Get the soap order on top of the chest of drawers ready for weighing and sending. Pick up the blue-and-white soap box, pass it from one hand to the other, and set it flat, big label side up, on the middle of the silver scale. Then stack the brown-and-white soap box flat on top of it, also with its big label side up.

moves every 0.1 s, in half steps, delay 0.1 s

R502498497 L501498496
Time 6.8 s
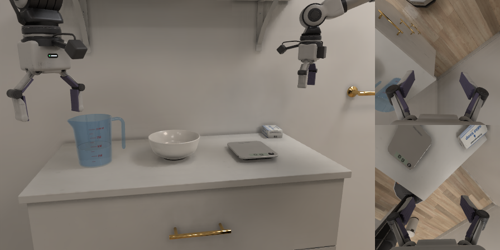C513 R598525495500600500560500580096e669444472 L436526388500600500440500420096e494438345

R502502497 L501504496
R502512497e492508501 L501514498e498522503
R501528496e491524498 L501530498e498538503
R501542496e492538501 L501544498e498552503
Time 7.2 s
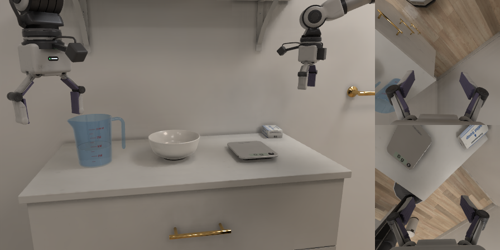C513 R598529495500600500560500580096e669448472 L436529388500600500440500420096e494441345

R501552498e490544503 L500552497e495554504
R502552497e492544504 L501552496e495554504
R502544497e493540502 L501546496e496550502
R502538497e493536500 L502540497e498548503
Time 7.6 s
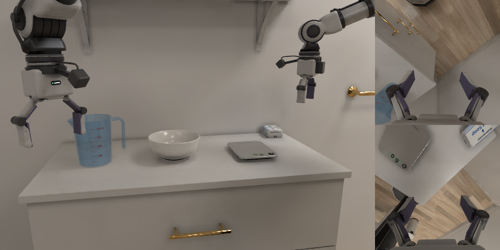C513 R598539495500600500560501580096e669457472 L436540388500600500440500420096e493451345

R502538497e493536500 L502538497e498548503
R501538496e493536500 L502538497e499548502
R501540496e493536500 L500540497e498550503
R502538497e493536500 L500540497e496550502
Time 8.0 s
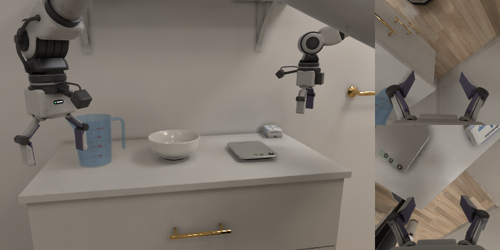C513 R598548495500600500560500580096e668466472 L436548388500600500440500420096e493460345

R501540498e493536500 L501540496e496548502
R501534498e494534498 L501536496e499546502
R502522497e494526495 L502524497e500540500
hold
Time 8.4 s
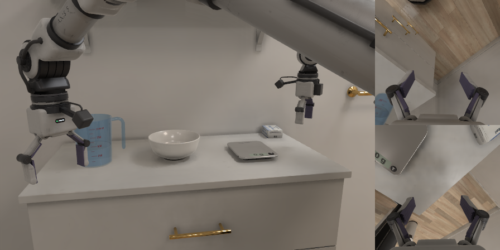C513 R598555495500600500560501580096e669474472 L436556388500600500440500420096e494468345

hold
L500498497
hold
hold
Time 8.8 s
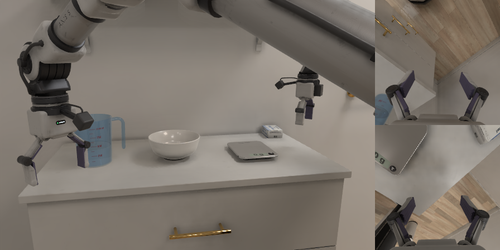C513 R598555495500600500560500580096e669474472 L436556388500600500440500420096e494468345

R495512516502512501500
R490524537506524502500
R486534552508534503500
R483536560508538503500
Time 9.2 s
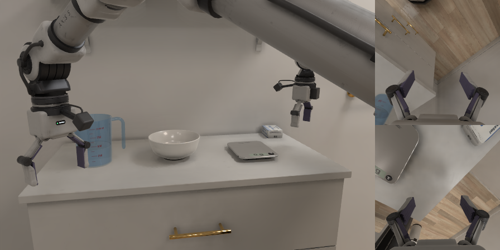C513 R596560502499600502571499570096e664473473 L436556388500600500440500420096e494468345

R484534563509538504500
R482528561509538504500
R483520560509540504500
R485508561509540504500
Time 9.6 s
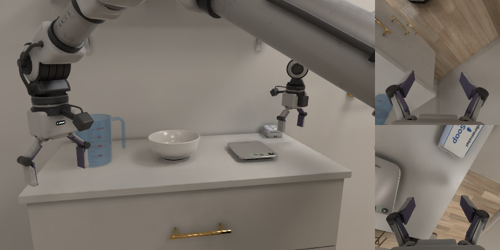C513 R592566515498600507588498548096e652472476 L436556388500600500440500420096e494468345

R484496563509540504500
R482486561509540504500
R483480560509538504500
R483478557509536504500
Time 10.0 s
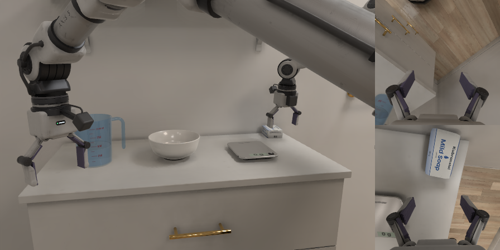C513 R589565529499599513598498521096e641470477 L436556388500600500440500420096e494468345

R486480549509532504500
R490484537508524503500
R495490521503514502500
hold
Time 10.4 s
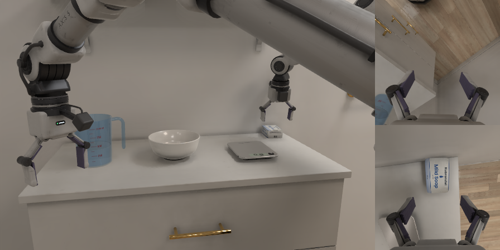C513 R586562537500599517600500504096e635470478 L436556388500600500440500420096e494468345

hold
hold
hold
R501496496
R502494494
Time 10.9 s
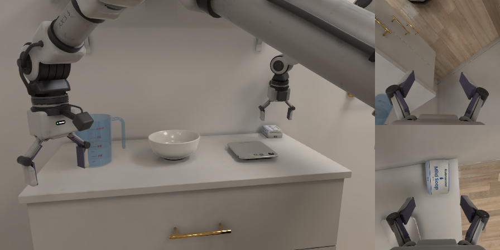C513 R586562537499599517600500503096e635470478 L436556388500600500440500420096e494468345

hold
hold
hold
R502520504
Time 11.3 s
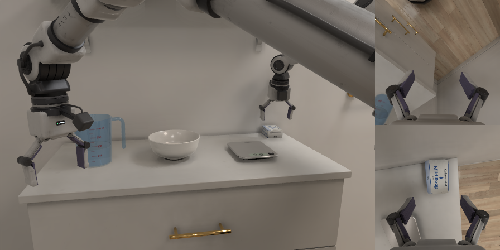C513 R586562537499599517600500503096e635470477 L436556388500600500440500420096e494468345

R503540512
R504552515503500500500
R502550511503498500500
R501542506
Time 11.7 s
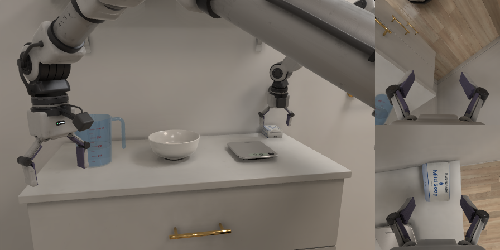C513 R587572540500598517600500504096e631475480 L436556388500600500440500420096e494468345

R500530503
R500516500
hold
hold
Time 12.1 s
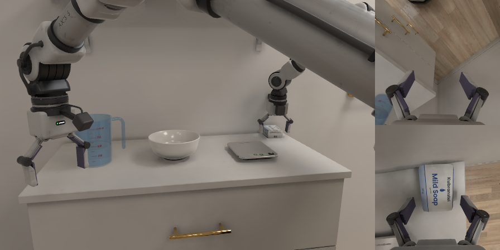C513 R587576541500598518600500504096e629477482 L436556388500600500440500420096e494468345

R502496497500500500460
R502496497500500500460
R502496497500500500460
R501496496500500500466
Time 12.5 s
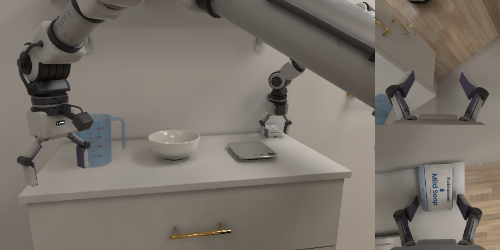C513 R587576541499598518600500504062e630477481 L436556388500600500440500420096e494468345

R501498496
hold
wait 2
R501470486500496500500
R501444468500488500500
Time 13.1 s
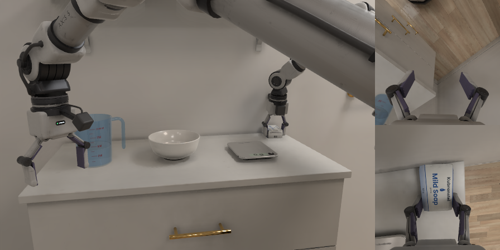C513 R587576541500598517600500504060e631476481 L436556388500600500440500420096e494468345

R502442437500478500500
R505460409500468500500
R506476398500462500500
R505486396497462500500
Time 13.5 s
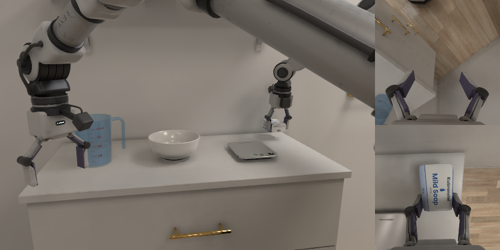C513 R587566527496598518598500522060e644470476 L436556388500600500440500420096e494468345

R498490402497462500500
R490490406498462499500
R480490413498462499500
R467490421497462500500 L504500498501498498500
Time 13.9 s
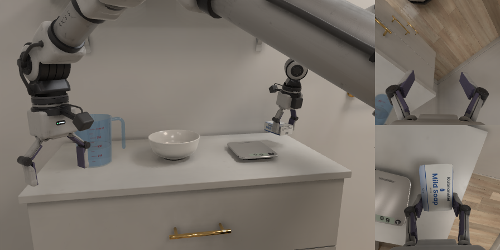C513 R585564508492598517588499548060e651467473 L436556388500600499440500420096e494468345

R456488432497460500500 L517502510499492492500
R445490440499460502500 L534506525497486483500
R439490445499462502500 L547510537498480476500
R438490446499462502500 L553512542499476472500
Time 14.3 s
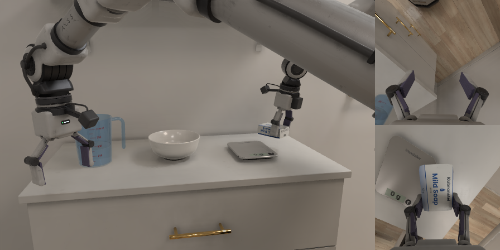C513 R576563495488598513572499570060e636456467 L441557392508600499446503416096e494472348

R437488444499460502500 L557512544498474469500
R437488444499460502500 L558510543498474469500
R439488445498462503500 L558510543498474469500
R436490445498460503500 L557510544498474469500
